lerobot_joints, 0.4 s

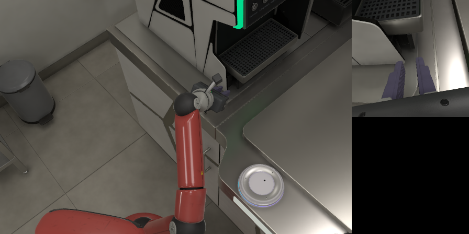R joints -19 -35 -50 86 -63 72 -142, 137 -472 997, 15 -80 -58, -98 -18 0, 19. Torso joints 192. Camera -399 69 2032, 46 -29 -84, -64 -76 -9
{"j1.pos": -18.8, "j2.pos": -35.0, "j3.pos": -50.3, "j4.pos": 86.1, "j5.pos": -62.9, "j6.pos": 71.8, "j7.pos": -141.7, "grip.pos": 18, "t1.pos": 191.7}

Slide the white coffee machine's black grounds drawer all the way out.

{"j1.pos": -19.9, "j2.pos": -34.9, "j3.pos": -52.0, "j4.pos": 84.4, "j5.pos": -62.6, "j6.pos": 71.8, "j7.pos": -143.1, "grip.pos": 17, "t1.pos": 191.7}
